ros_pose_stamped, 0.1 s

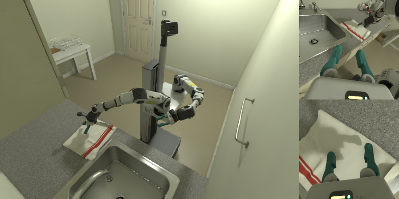R -327 -632 947, -34 -51 -79, -83 57 0, 72. L 155 -417 1113, -72 -60 -35, -65 76 4, 36. Camera 415 -995 1837, -38 66 -65, 85 52 3
right_pose: {position: {x: -0.3265, y: -0.6317, z: 0.9470}, orientation: {x: 0.441, y: -0.837, z: 0.152, w: 0.285}}
right_gripper: {position: 0.0720}
left_pose: {position: {x: 0.1555, y: -0.4175, z: 1.1128}, orientation: {x: 0.295, y: -0.766, z: 0.185, w: 0.541}}
left_gripper: {position: 0.0357}

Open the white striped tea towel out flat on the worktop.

right_pose: {position: {x: -0.3274, y: -0.6308, z: 0.9278}, orientation: {x: 0.437, y: -0.839, z: 0.148, w: 0.288}}
left_pose: {position: {x: 0.1554, y: -0.4176, z: 1.1127}, orientation: {x: 0.295, y: -0.766, z: 0.185, w: 0.541}}
